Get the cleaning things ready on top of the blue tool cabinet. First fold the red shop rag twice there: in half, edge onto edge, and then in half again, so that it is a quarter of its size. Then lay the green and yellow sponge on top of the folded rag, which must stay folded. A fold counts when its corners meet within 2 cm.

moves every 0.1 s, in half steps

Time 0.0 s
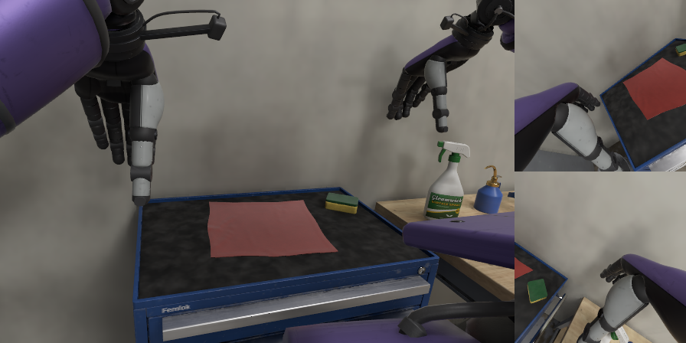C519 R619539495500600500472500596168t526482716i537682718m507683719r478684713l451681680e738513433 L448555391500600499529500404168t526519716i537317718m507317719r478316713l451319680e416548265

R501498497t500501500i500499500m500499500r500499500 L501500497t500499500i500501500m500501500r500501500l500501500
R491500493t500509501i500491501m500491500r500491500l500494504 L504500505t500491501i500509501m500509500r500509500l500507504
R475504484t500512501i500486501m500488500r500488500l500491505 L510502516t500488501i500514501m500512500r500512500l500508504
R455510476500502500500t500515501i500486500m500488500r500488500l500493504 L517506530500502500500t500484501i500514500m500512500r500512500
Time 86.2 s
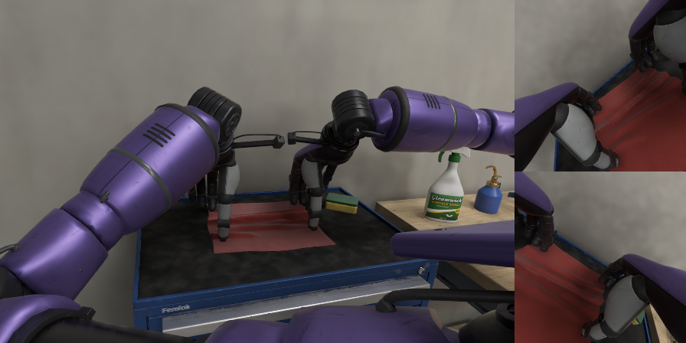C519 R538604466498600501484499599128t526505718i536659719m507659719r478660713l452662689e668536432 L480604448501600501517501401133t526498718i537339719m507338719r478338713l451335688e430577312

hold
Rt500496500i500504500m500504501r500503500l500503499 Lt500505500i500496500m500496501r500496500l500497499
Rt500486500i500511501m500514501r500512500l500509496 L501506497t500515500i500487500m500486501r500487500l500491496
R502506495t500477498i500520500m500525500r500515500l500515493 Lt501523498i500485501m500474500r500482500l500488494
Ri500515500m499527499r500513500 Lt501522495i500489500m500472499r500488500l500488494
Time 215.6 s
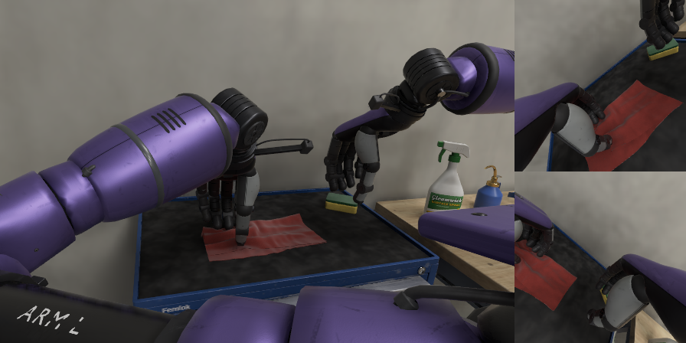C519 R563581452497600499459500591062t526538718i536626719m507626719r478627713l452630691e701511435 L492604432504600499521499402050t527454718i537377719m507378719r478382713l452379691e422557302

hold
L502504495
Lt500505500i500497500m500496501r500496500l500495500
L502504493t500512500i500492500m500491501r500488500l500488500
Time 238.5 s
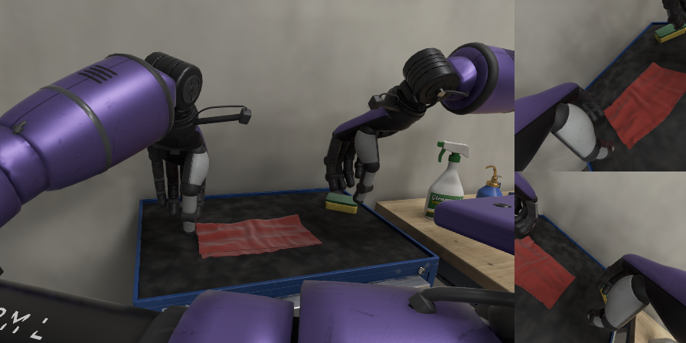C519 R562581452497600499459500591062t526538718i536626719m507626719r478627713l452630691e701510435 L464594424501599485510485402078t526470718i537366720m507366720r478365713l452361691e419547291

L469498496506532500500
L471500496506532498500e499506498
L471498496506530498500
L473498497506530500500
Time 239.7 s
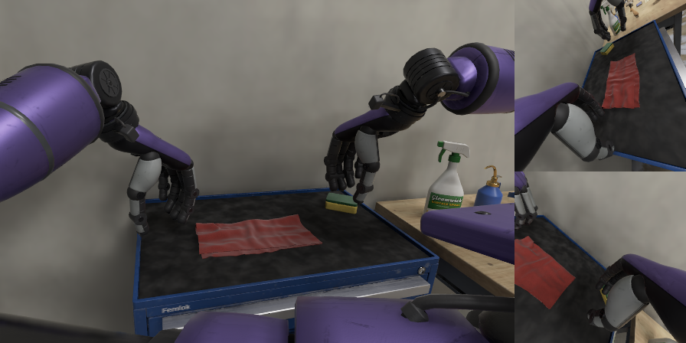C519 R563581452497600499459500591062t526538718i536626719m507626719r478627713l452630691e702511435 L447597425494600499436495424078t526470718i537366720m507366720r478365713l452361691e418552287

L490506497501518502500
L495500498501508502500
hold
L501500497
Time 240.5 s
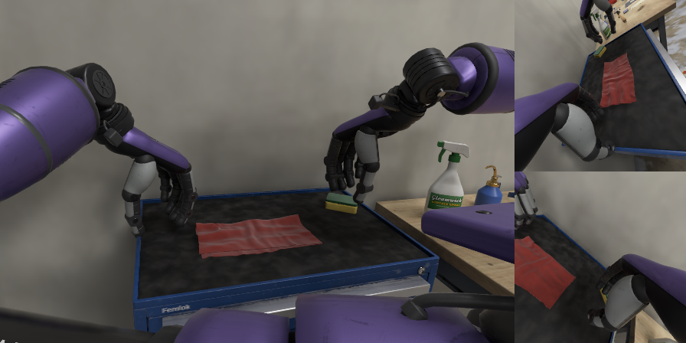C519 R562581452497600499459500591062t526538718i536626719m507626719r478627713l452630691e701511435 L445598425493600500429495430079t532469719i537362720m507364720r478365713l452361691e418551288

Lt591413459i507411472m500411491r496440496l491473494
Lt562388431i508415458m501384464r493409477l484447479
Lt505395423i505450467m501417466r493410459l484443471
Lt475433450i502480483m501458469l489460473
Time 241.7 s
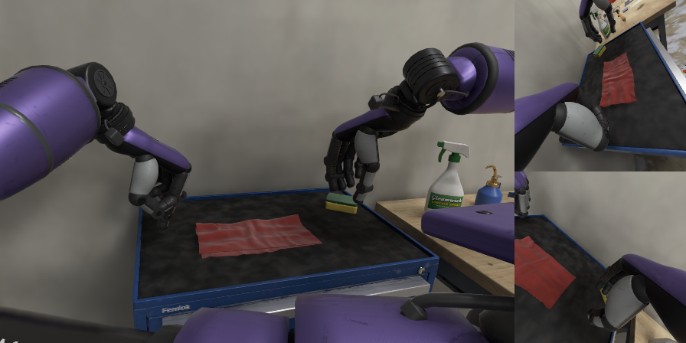C519 R562581452497600499459500591062t526538718i536626719m507626719r478627713l452630691e701511435 L445598425492600500429494430000t555407649i530409720m510422641r482430633l452431633e418551288

Lt489503494i501506498m500501495r500499491l506499486
Ri500501500 Lt497502498r500500497l503500496
Rt527510501i501519501m499509502r500502500 Lt498501498
Rt571545486i504557494m499539506r499521503l497507499
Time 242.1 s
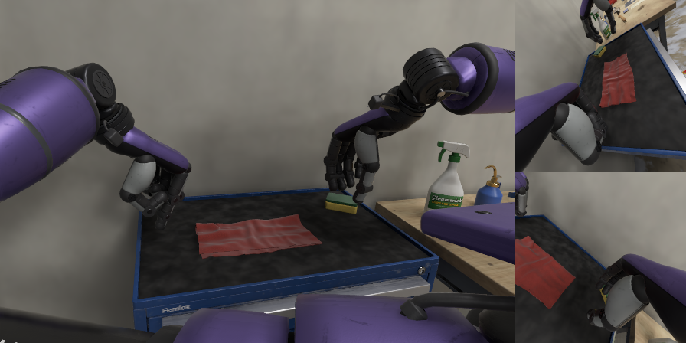C519 R562581452497600499459500591063t532540718i537631720m507628720r478627713l452630691e701511435 L445598425493600500429495430000t538423641i531418717m511423630r482430616l461432605e418551288

Rt589581459i507592476m499598492r497553500l490531494
Rt561605432i509596455m501621464r493602474l484555483
Rt499603425i506565458m501592456r493597459l483567467
Rt478564451m501542468r495564461l489550467
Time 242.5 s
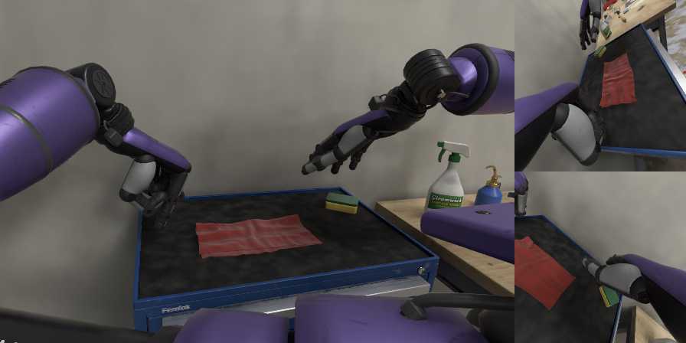C519 R562581452497600499459499591070t623652651i546742680m507754693r471728693l436687674e702511435 L445598425493600500429495430000t537423640i531419717m511424630r482430615l461432605e418551288

Rt485523482i500505495m500507494r499515488l497517487
Rt501495504i494480520m500484514r500495505l500503497
Rt497474518i484430546m499416539r502457528l501487511
Rt479451522i485376547m501342504r507372520l509429525
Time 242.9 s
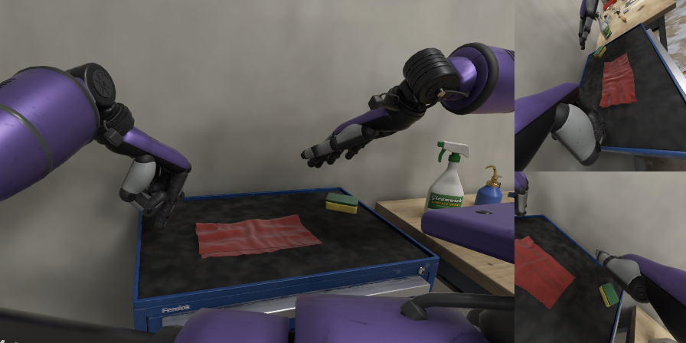C519 R562581452497600498459500591035t604669641i539724697m507736705r470734689l432704660e701511435 L445598425493600500429495429000t537423640i531419717m511424630r482430615l461432605e418551288

Rt457432512i492365523m503340436r512337456l523373491
Rt443430491i498413502m504405418r510379412l526383444
Rt459451488i501459493r505457421l508436430
Rt479476491i501487497r501496468l507486457
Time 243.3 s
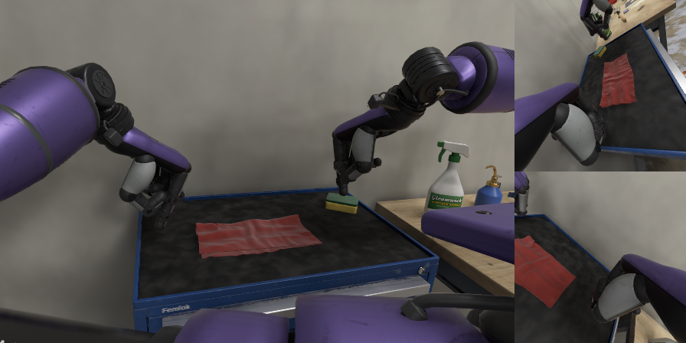C519 R563581452498600498459501591000t550586649i528594721m510576640r482570624l456567623e701511435 L445598425493600500429495430000t537423640i531419717m511424630r482430615l461432605e418551288

Rt490496492i501494498m500499496r500500491l506499487
R496500495t495498496i500495498m500500491l502501492 L501498497500502500500
R477498485504496501500t495496497i499501500 L506498498500504494500
R451498471509492501500i499504501 L511498496500506487500
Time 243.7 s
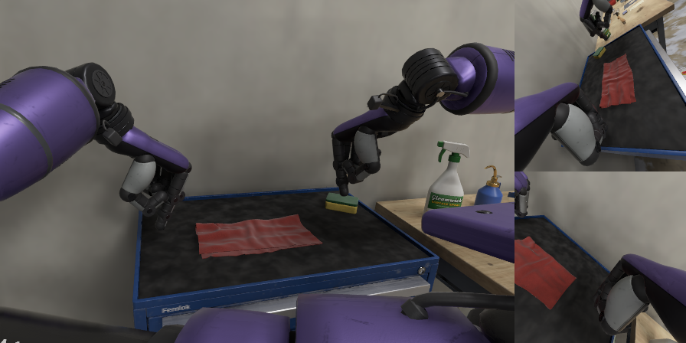C519 R562581452497600499459500591000t539580641i530586718m511576633r482570616l461567607e700511435 L446598425493600500428495430000t537423640i531419717m511424630r482430615l461432605e418552288

R425502457513490502500t499498499i499504502m500500499 L515500495499508481500
R409506448516490503500i499504502 L518502496499510479500
R405508443517490505500i499504502 L520502497498510477500
R405510443517488505500i500501500 L523502498497510475500
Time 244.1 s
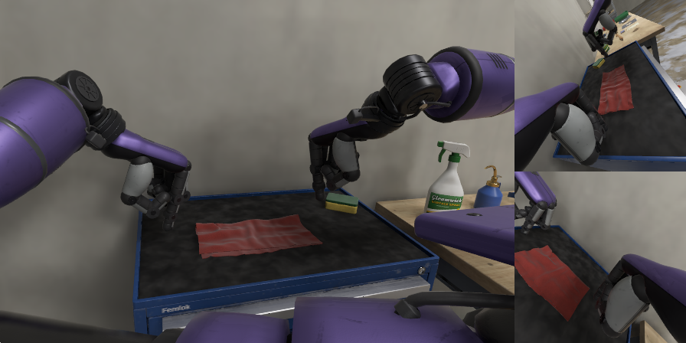C519 R543583442496600508451491587000t537577640i529592720m511576630r482570616l461568605e683509432 L451598425509600500423507436000t537423640i531419717m510424630r482430615l461432605e419555290

R405512443518486504500i501492498 L522500496497510475500
R405514443517486506500i502488497 L522504496496510476500
R406518441517488506500i501493498 L522504496496510476500
R407522444518488508500e418554479 L523504498497510475500
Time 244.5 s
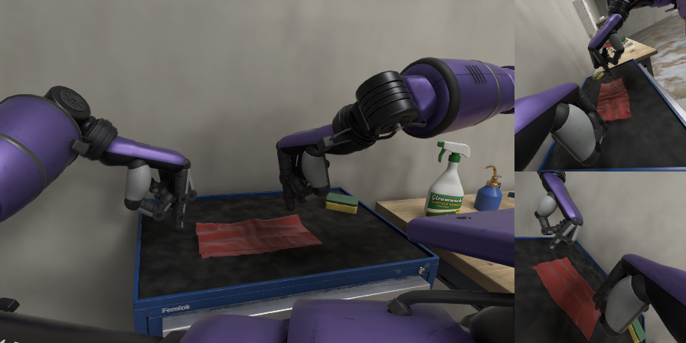C519 R522586432494598519443481580000t537577640i530582717m511576630r482570616l461568605e663509425 L456598424527596497421520442000t537423640i531419717m510424630r482430615l461432605e421559295

R407522443518486508500e424578483 L523504498498510477500
R407524443516486509500e425566476 L523504498496512478500
R407526444518486508500e426542467 L525504497496512478500e524524566
R409526444518486508500e431560468 L522504496496510478500e520512550
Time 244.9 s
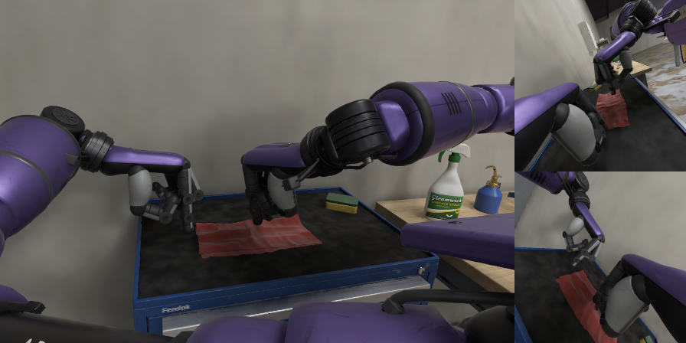C519 R502591421490595530437471572000t537577641i531581717m511576630r482570616l461568605e645518418 L462599424543590493421534449000t537423640i531419717m510424630r482430615l461432605e423564300

R411528443517484511500e439580473 L522504496496510478500e528528564
R416534445515484512500e448572474 L523504498496510478500e532538571
R429532456513484512500e466564483 L523506500497510480500
R446528462510486511500e480578492 L518504496496508484500
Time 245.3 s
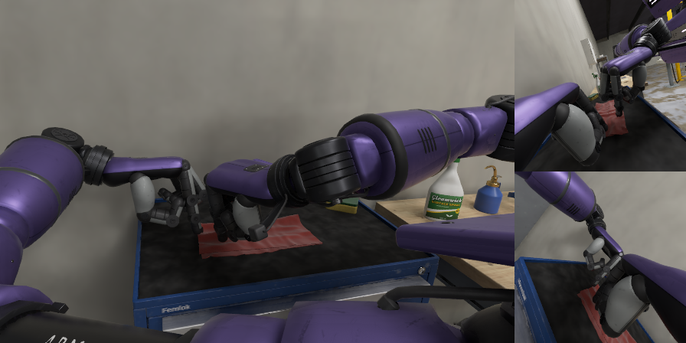C519 R483598411484591538431462561000t537577641i531581717m511576630r482570616l461568605e631529410 L467599423557581488424546454000t537423640i531419717m510424630r482430615l461432605e426570306

R463522473508490510500e494572500 L514502497498506490500
R475512484505492509500e496546499 L510496498500504494500
R487508488e504528505
R496502495500498506500 L503500497497502499500
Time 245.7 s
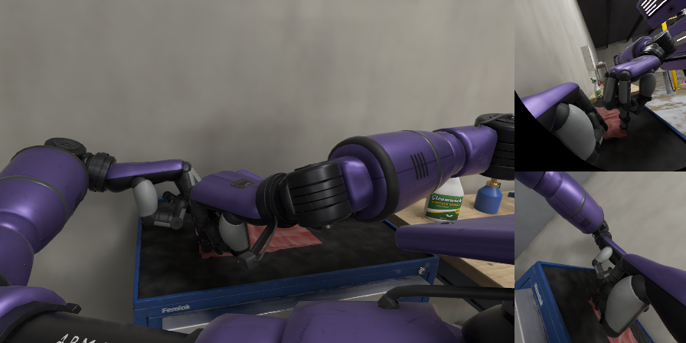C519 R476601407479589541429457556000t537577641i531581717m511576630r482570616l461568605e628537408 L470599423561578486426551456000t537423640i531419717m510424630r482430615l461432605e427571308

hold
hold
L501498497
hold
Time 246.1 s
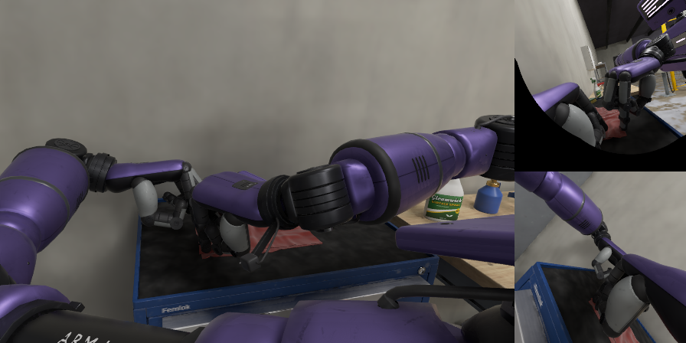C519 R476601407477589540430456556000t537577641i531581717m511576630r482570616l461568605e628538409 L470599423561577485426550456000t537423640i531419717m510424630r482430615l461432605e428572309

L501498497501494502500
L501500496499488503500
L499500492498480501500
L499500492497472499500
